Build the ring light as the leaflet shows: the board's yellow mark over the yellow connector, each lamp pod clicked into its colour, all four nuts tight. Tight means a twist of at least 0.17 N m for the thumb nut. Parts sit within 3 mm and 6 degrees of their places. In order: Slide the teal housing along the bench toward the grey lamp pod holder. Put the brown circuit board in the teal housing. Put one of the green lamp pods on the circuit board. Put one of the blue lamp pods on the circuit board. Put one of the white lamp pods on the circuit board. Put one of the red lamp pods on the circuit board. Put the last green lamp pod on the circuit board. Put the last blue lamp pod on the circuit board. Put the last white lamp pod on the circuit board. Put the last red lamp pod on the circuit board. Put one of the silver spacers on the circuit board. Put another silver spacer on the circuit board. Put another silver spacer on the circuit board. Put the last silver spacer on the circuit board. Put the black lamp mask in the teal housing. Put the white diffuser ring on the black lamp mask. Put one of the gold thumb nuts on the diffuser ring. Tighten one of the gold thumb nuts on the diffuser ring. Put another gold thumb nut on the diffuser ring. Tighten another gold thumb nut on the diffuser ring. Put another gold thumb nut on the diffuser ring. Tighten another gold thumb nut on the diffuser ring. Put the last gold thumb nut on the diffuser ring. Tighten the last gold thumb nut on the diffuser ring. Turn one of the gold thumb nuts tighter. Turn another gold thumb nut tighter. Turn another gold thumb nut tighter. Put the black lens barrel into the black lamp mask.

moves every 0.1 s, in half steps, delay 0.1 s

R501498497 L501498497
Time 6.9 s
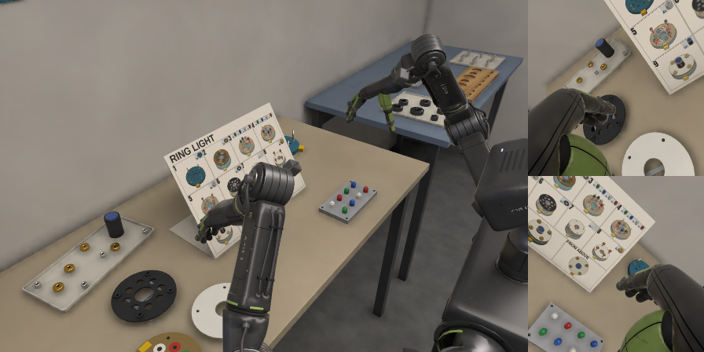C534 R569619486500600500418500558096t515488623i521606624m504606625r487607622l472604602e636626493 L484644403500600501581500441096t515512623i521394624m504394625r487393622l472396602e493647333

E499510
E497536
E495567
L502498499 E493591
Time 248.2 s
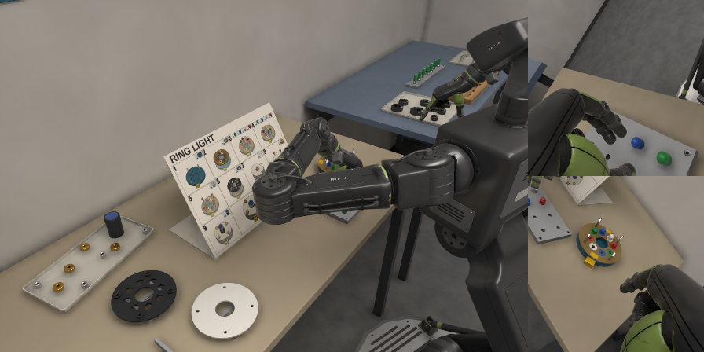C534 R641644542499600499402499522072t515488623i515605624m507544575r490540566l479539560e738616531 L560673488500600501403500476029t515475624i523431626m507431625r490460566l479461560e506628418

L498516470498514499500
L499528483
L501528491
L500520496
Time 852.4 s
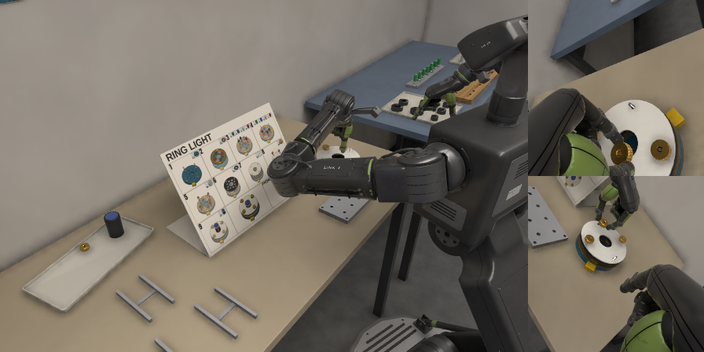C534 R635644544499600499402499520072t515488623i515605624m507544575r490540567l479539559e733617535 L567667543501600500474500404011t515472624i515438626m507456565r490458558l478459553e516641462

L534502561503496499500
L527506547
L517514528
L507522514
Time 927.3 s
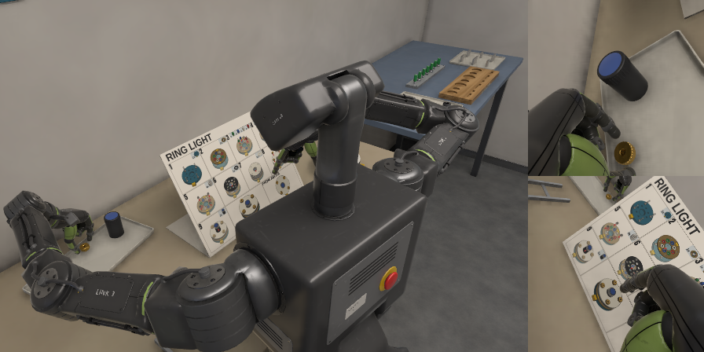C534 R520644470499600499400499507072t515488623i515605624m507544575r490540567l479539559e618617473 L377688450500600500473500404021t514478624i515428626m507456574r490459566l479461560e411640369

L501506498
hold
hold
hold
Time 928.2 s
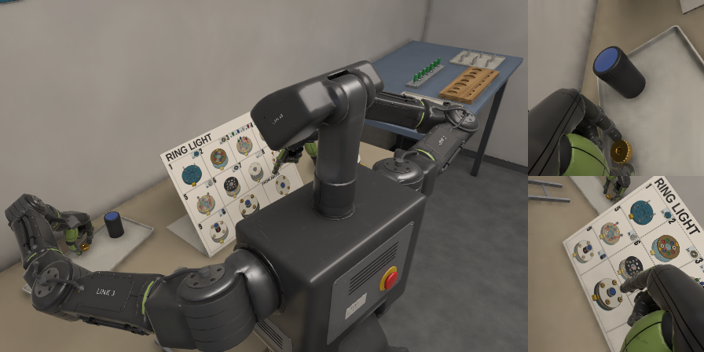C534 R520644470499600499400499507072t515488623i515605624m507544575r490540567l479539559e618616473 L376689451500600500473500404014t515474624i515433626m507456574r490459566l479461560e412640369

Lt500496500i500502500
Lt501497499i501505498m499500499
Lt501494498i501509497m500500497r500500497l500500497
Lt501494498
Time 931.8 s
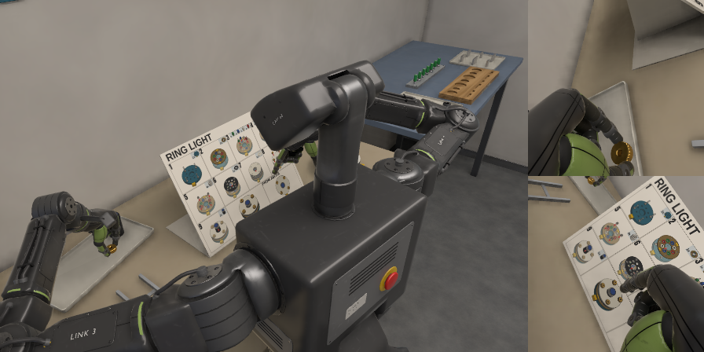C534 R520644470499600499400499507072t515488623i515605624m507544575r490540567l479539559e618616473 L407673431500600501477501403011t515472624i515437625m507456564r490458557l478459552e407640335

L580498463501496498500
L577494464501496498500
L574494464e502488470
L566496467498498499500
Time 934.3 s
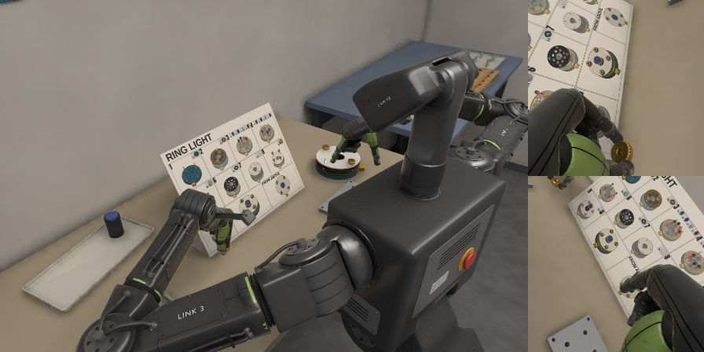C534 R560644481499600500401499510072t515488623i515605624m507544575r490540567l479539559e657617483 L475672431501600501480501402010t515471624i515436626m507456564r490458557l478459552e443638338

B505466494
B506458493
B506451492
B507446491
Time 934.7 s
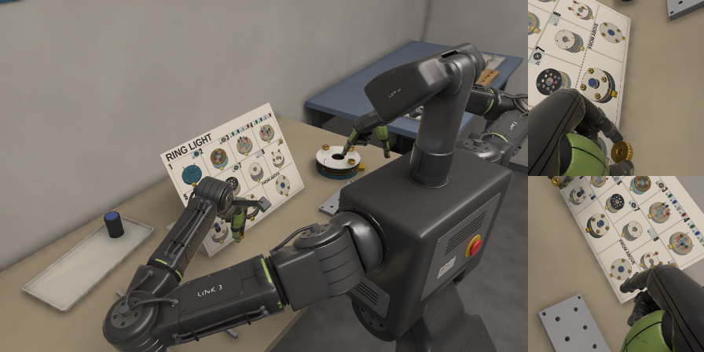C534 R572644493499600499401499513072t515488623i515605624m507544575r490540567l479539559e670617490 L486672444501600501478501403010t515471624i515436626m507456564r490458557l478459552e452638352

B508443490
B508440489
B508439489
B509439489
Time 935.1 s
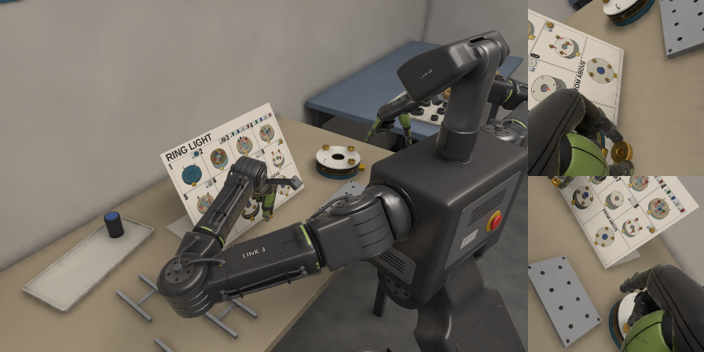C534 R592644510499600499401499515072t515488623i515605624m507544575r490540567l479539559e690617506 L505672464501600501475501403010t515471624i515436626m507456564r490458557l478459552e469638373

B508441489
B508444490
B507448491
B506454492
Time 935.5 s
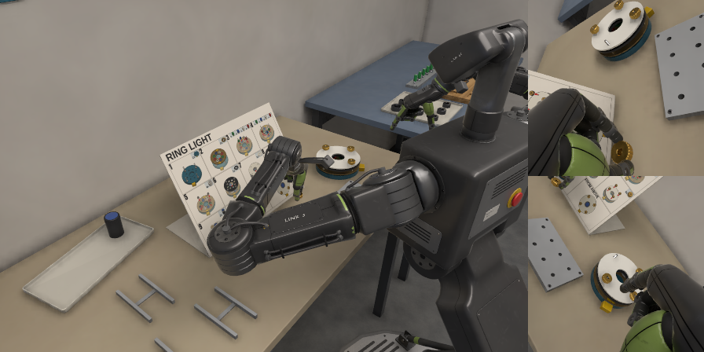C534 R615645529498600499402499519072t515488623i515605624m507544575r490540567l479539559e713617521 L527672486501600500472500404010t515471624i515436626m507456564r490458557l478459552e487638395

B505461493
B505469495
B503478496
B502487498
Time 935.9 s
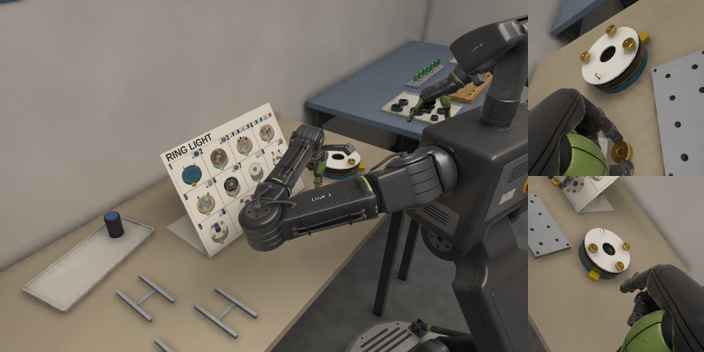C534 R631645541498600499402499521072t515488623i515605624m507544575r490540567l479539559e728617531 L542672500500600500469500405010t515471624i515436626m507456564r490458557l478459552e500638410

hold
hold
hold
hold
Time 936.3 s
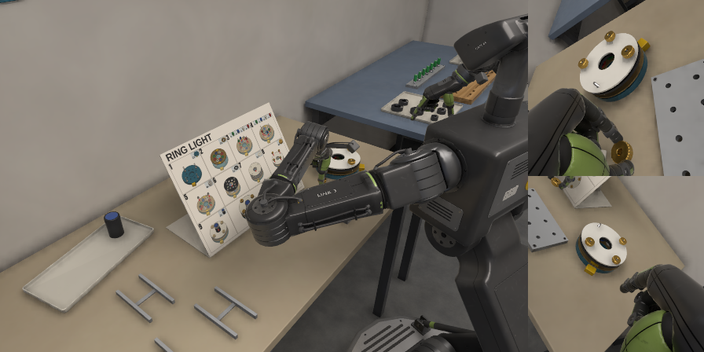C534 R633644543499600499402499521072t515488623i515605624m507544575r490540567l479539559e730617533 L544672502501600500469500405010t515471624i515436626m507456564r490458557l478459552e502638412

hold
hold
hold
hold
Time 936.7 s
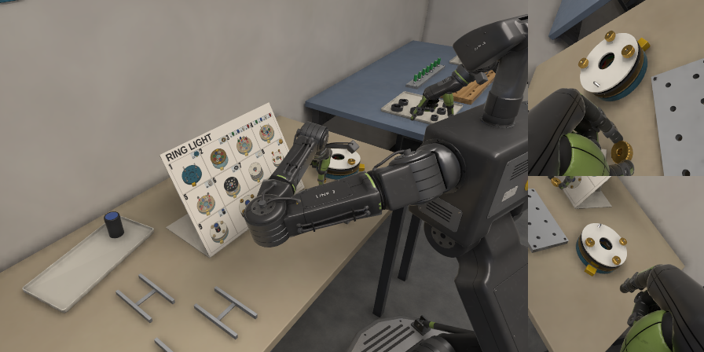C534 R633644543499600499402499521072t515488623i515605624m507544575r490540567l479539559e731617533 L544672502501600500469501405010t515471624i515436626m507456564r490458557l478459552e502638412

hold
hold
hold
hold
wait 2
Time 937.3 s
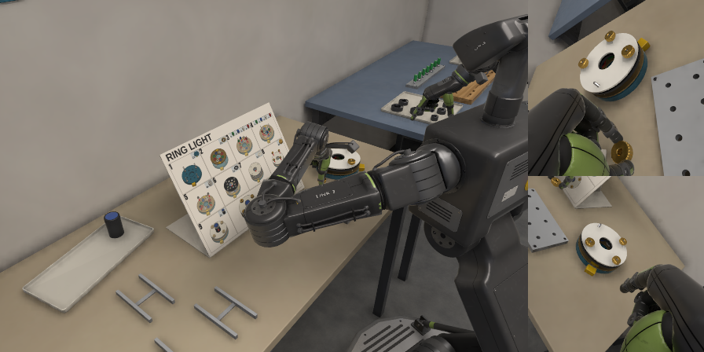C534 R633644543499600499402499521072t515488623i515605624m507544575r490540567l479539559e731617533 L544672502501600500469501405010t515471624i515436626m507456564r490458557l478459552e502638412

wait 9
L501494506
L503488514
L506480528
L509474542
L512474558
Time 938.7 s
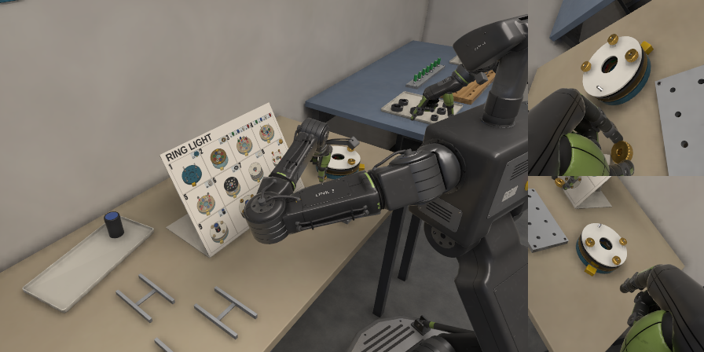C534 R633644543499600499402499521072t515488623i515605624m507544575r490540567l479539559e731617533 L545670505501600500469501405010t515471624i515436626m507456564r490458557l478459552e502639417

L514478571500498500500
L515486576500496500500
L515494576502494501500
L515498576502492501500
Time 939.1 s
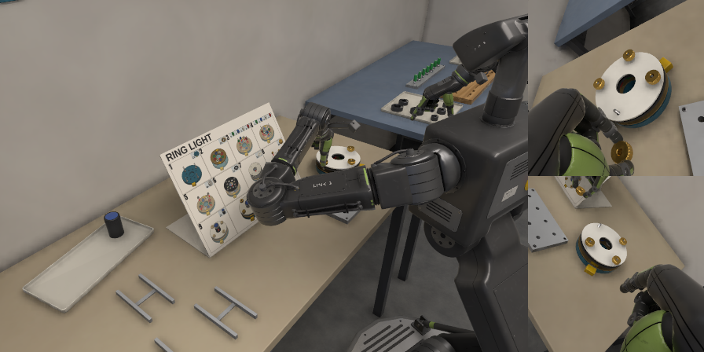C534 R633644543499600499402499521072t515488623i515605624m507544575r490540567l479539559e731617533 L547666520501600500471500404010t515471624i515436626m507456564r490458557l478459552e503641435

L513502575502492501500
L513506561
L511508545502496501500
L509516527
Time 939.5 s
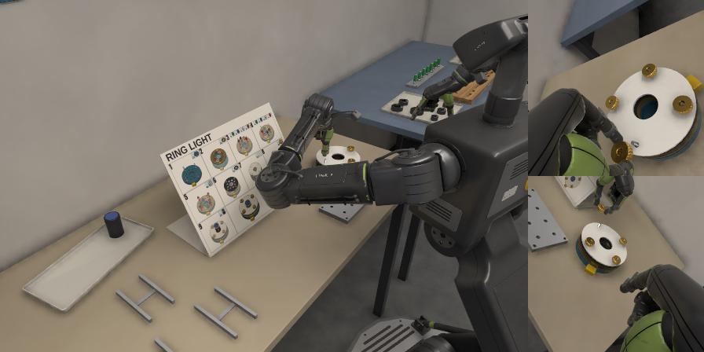C534 R633644543499600499402499521072t515488623i515605624m507544575r490540567l479539559e731617533 L551667537501600500475500403010t515471624i515436626m507456564r490458557l478459552e508642450

L504524512
L501524503
L498518499
hold
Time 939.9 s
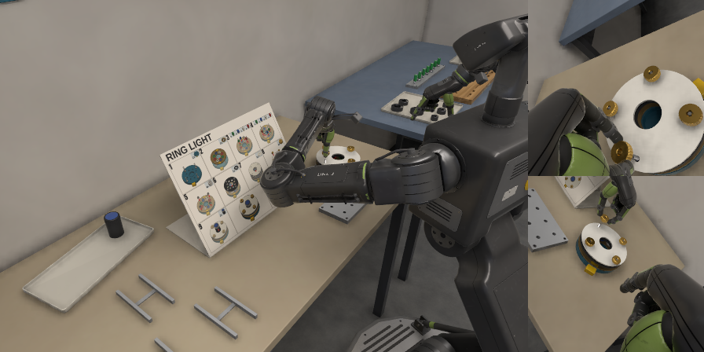C534 R633644543499600499402499521072t515488623i515605624m507544575r490540567l479539559e731617533 L552672541500600500476500403010t515471624i515436626m507456564r490458557l478459552e510644453

hold
L499498497
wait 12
L499500497
L501502496501500498500
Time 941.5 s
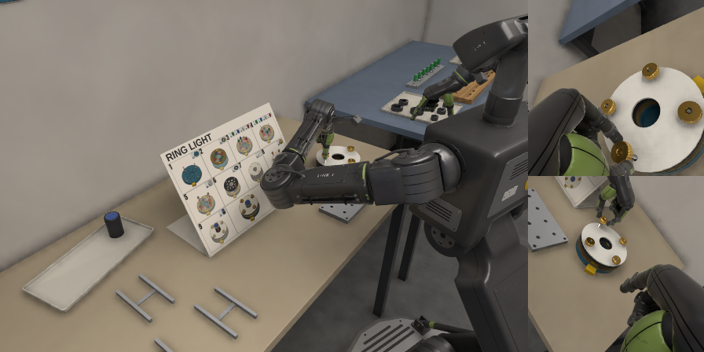C534 R633644543499600499402499521072t515488623i515605624m507544575r490540567l479539559e731617533 L552673541500600500476500403010t515471624i515436626m507456564r490458557l478459552e510645453

L501504496
L501504496502500501500
L499504497502500501500
L499502497
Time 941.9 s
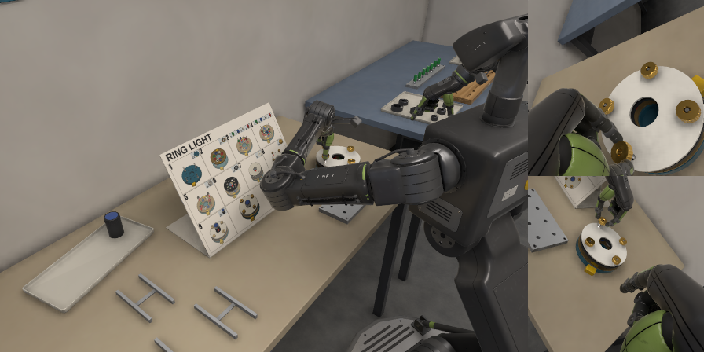C534 R633644543499600499402499521072t515488623i515605624m507544575r490540567l479539559e731617533 L552674541500600501476501403010t515471624i515436626m507456564r490458557l478459552e510646452

L499502497
L499502497
L499502497
L499502497
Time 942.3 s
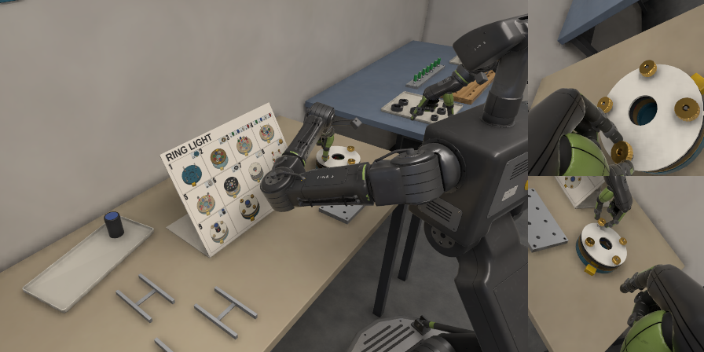C534 R633644543499600499402499521072t515488623i515605624m507544575r490540567l479539559e731617533 L552675541501600501476501403010t515471624i515436626m507456564r490458557l478459552e510646452

L501502496
L501502496
L501502498
L499502497
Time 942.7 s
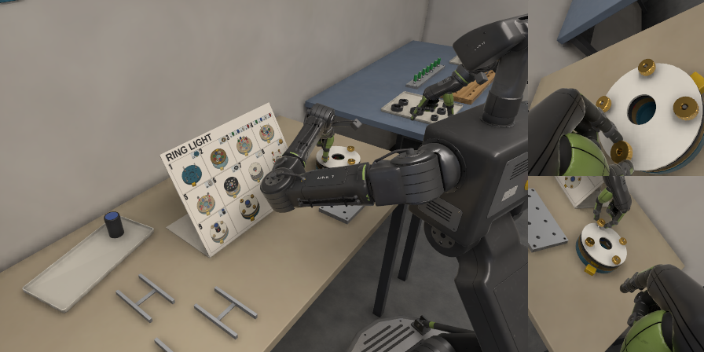C534 R633644543499600499402499521072t515488623i515605624m507544575r490540567l479539559e731617533 L552676541500600501476501403010t515471624i515436626m507456564r490458557l478459552e511647452

L499502497
hold
L499502497
L499502497
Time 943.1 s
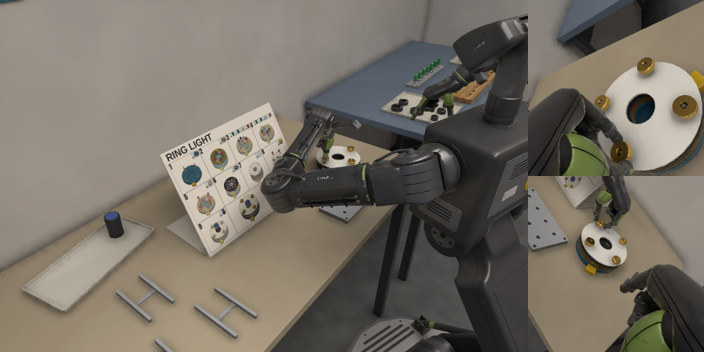C534 R633644543499600499402499521072t515488623i515605624m507544575r490540567l479539559e731617533 L552677541500600501476501403010t515471624i515436626m507456564r490458557l478459552e511647452

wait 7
L499500497t500496499i501506498
Lt500499500i500502500
Lt500501500i500499500
Lt500503500i500497500
Lt500505500i500494500m500500501
Lt500505500i500494499m500500502r500500502l500501504
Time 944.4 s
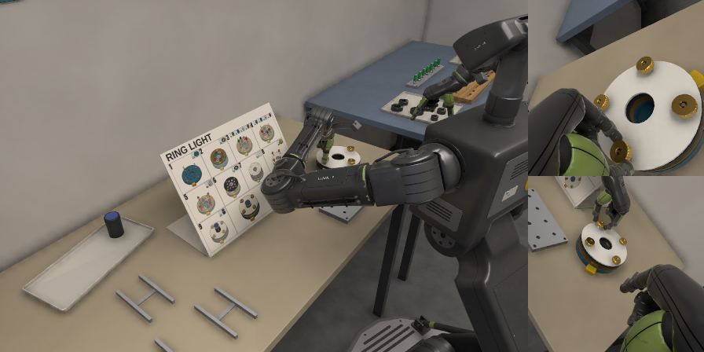C534 R633644543499600499402499521072t515488623i515605624m507544575r490540567l479539559e731617533 L552677541500600501476501403012t515472624i515434626m507456564r490458557l478459552e511647451

Lt501502500i500497499m500501507r500502506l500501503
Lm500500506l501502505
Li500501500m499500506r500500504
Lm499500504r500500502l501501503
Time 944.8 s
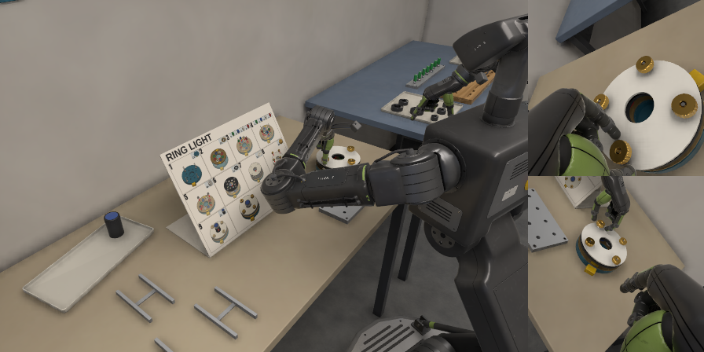C534 R633644543499600499402499521072t515488623i515605624m507544575r490540567l479539559e731617533 L552678541501600501476501403018t515476624i515429625m507457570r490460562l478460556e511647451

Lm500500502r500500502l500500502
L497498498498500499500i500501500m500500502r500500502
Lr500500502l500500501
hold
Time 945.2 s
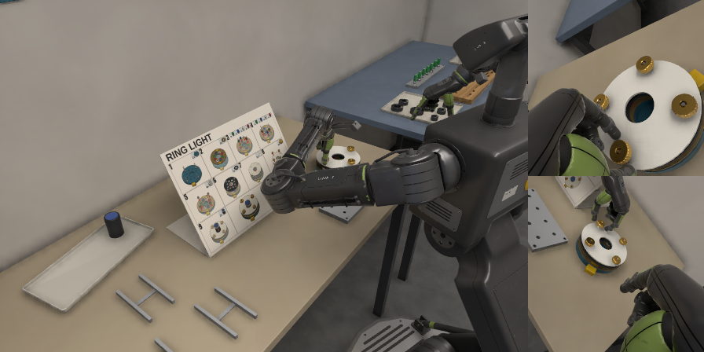C534 R633644543499600499402499521072t515488623i515605624m507544575r490540567l479539559e731617533 L552678541501600501476501403018t515476624i515430625m506457573r490460565l479461559e511647452

hold
Lt500496500i500504500
hold
Lt500496500i500504500
Lt500496500i500504500
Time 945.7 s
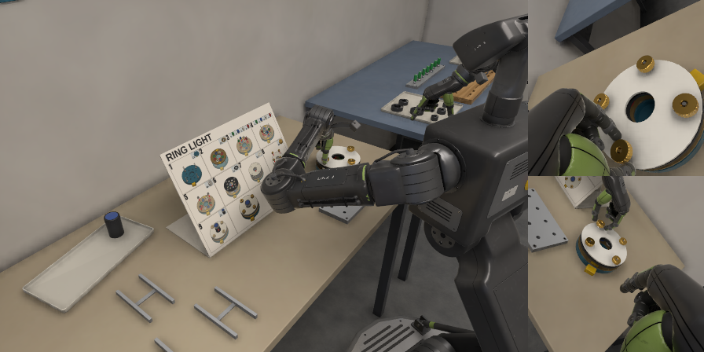C534 R633644543499600499402499521072t515488623i515605624m507544575r490540567l479539559e731617533 L552678541501600500476501403014t515473624i515433625m506457574r490460566l479461559e511647452

Lt500496500i500504500
Lt500501500i500501500
Lt500497499i500504499m500500499r500500499
Lt500494498i501507498m500500497r500500497l500500497
Ll501500497
Lt501493498i501507498m500500497r500500497
Lm500500497r500500497l501499498
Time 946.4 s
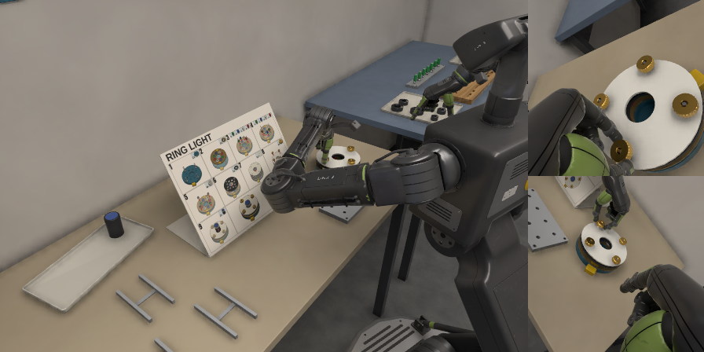C534 R633644543499600499402499521072t515488623i515605624m507544575r490540567l479539559e731617533 L552678541501600500476501403010t515470624i516435625m506457572r490460563l479461557e511647452

Lm500500497l500500498
Lt500494499m500500497r500500497l500500498
Lm500500497r500500497l500500498
hold
Lm500499497r500499498l500499499
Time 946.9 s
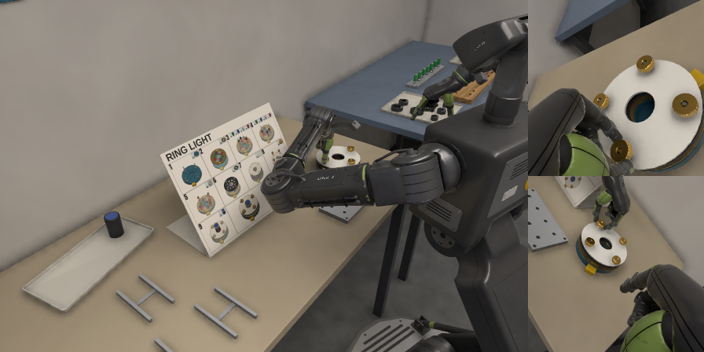C534 R633644543499600499402499521072t515488623i515605624m507544575r490540567l479539559e731617533 L552678541501600500476501403009t515470624i516435625m506457567r490460560l479461554e511647452

hold
hold
Lr499499499l500499499
hold
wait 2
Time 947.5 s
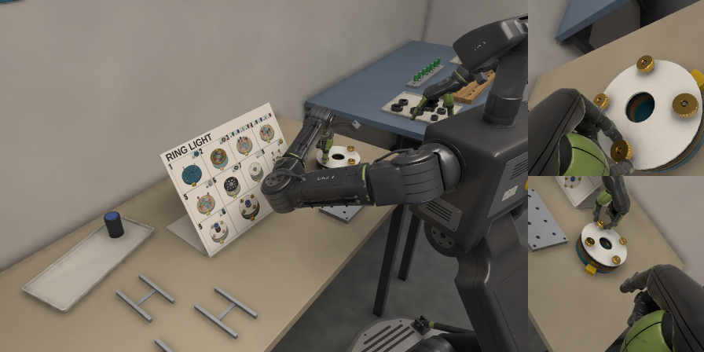C534 R633644543499600499402499521072t515488623i515605624m507544575r490540567l479539559e731617533 L552678541501600500476501403010t515470624i516435625m506456565r490458557l478459552e511647452

hold
Lm500500501r500500501l500500501
Lt500502500i500498500m500500502r500500502
Lt500505500i500495500m500500503r500501502l500501502
Lm500500503r500501502
Lt501503500i499497500r500500502l501501502
Lm500500502r500500502
Lt502500500r500500502l501500502
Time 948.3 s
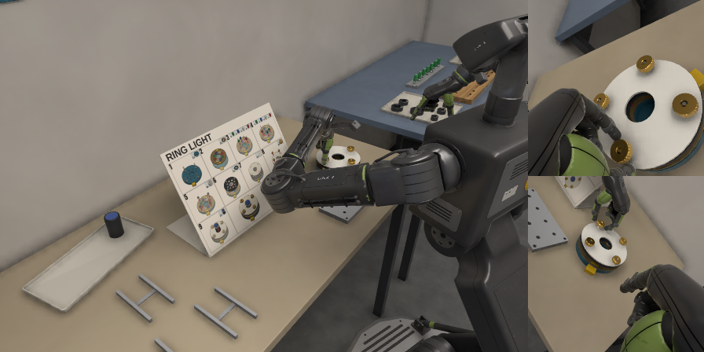C534 R633644543499600499402499521072t515488623i515605624m507544575r490540567l479539559e731617533 L552678541501600500476501403017t516475624i515430625m506456568r490459561l479460555e511647452

Lt501497500i500503500m500500502
Lt501492499i501508499r500500501
Lt500489498i501512498r500500501
Lt498490498i502511498m500500501
Ll500500501
Lt497491498
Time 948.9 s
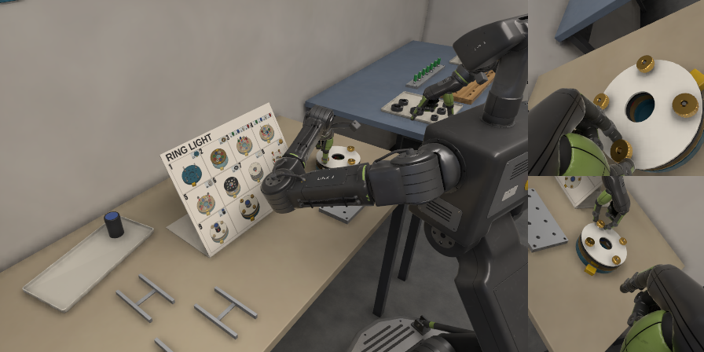C534 R633644543499600499402499521072t515488623i515605624m507544575r490540567l479539559e731617533 L552678541501600500476501403010t516470624i515435625m506456570r490459563l479460556e511647452

Lt496491498i503509498
Lt495490498i505510497r500500501
Lt495489498i506511497m500500501
Lt495488498i505511497
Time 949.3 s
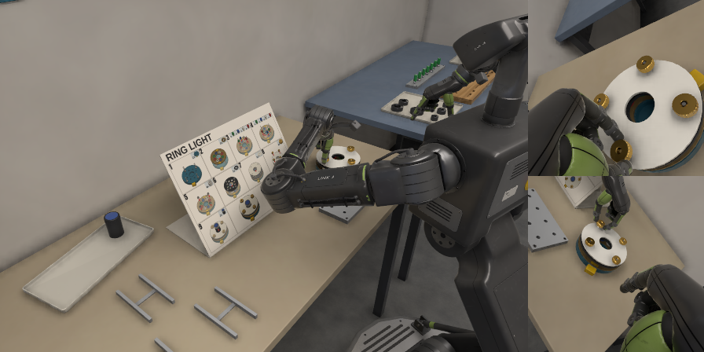C534 R633644543499600499402499521072t515488623i515605624m507544575r490540567l479539559e731617533 L552677541501600500476501403009t512470624i519436625m506456571r490459563l479460557e511647452

Lt497487499i503511498
Lt498487499i501511498
Lt496496500i503503500
Lt495499499i503500500
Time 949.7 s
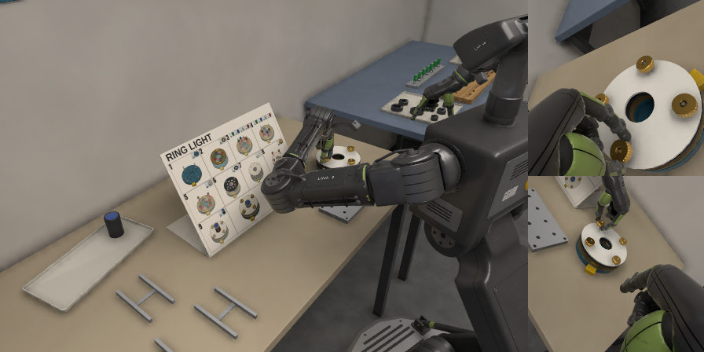C534 R633644543499600499402499521072t515488623i515605624m507544575r490540567l479539559e731617533 L552677541501600500476501403003t504466625i527440625m506456572r490459564l479460557e511647452

Lt495501499i504498500
Lt498503500i501496500
Lt505507500i495493500
Lt512508500i488492500
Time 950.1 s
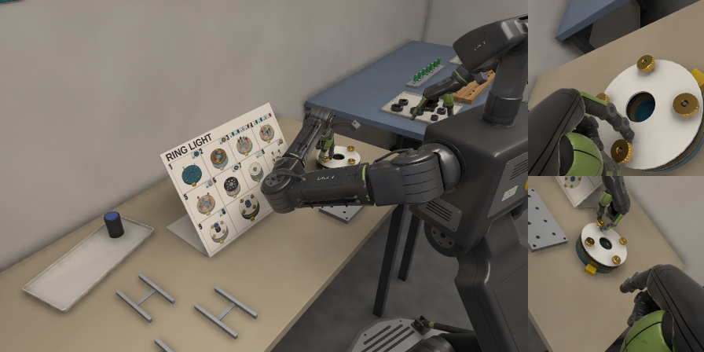C534 R633644543499600499402499521072t515488623i515605624m507544575r490540567l479539559e731617533 L551678541501600500476501403004t499466624i531439625m506456572r490459564l479460557e511647452

Lt516507500i485494500
Lt512502500i490499500
Lt506496499i495505499
Lt502490498i500510498
